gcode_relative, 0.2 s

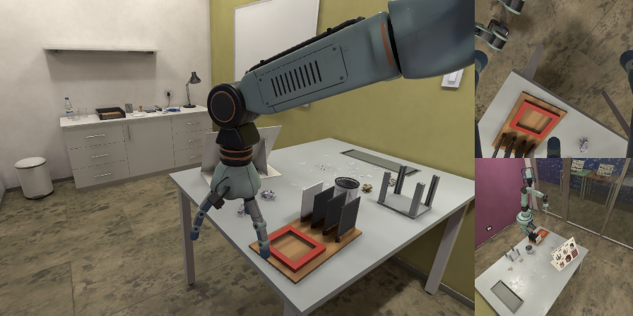R 369 116 270, 0 0 -100, 100 9 0, 142, tips 0 -82 147, 71 41 147, -71 41 147. Base. Camera 4 367 594, 77 -53 -36, -57 -82 1

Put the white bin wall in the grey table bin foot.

M100 (base) 1.7 -35.4 0.0
